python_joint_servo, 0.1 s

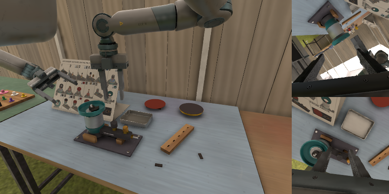R joints 73 20 -105 130 -117 85 94, 363 -39 177, 0 0 -100, 32 -95 0, 53. L joints 32 68 -83 109 156 -49 -152, 315 178 190, -17 -97 -19, 88 -24 42, 103. Torso joints 937. Base. Camera -105 -379 431, 83 36 -42, 39 -92 -2
right.servo_j([1.270, 0.356, -1.835, 2.268, -2.033, 1.483, 1.649])
right.gripper.move(0.053)
left.servo_j([0.564, 1.179, -1.450, 1.900, 2.730, -0.849, -2.654])
left.gripper.move(0.103)
torso.move(0.937)
base.move(0.000, 0.000, 0.000)

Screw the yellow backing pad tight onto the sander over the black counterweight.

right.servo_j([1.324, 0.480, -1.875, 2.223, -2.012, 1.384, 1.287])
right.gripper.move(0.061)
left.servo_j([0.564, 1.179, -1.450, 1.900, 2.731, -0.850, -2.655])
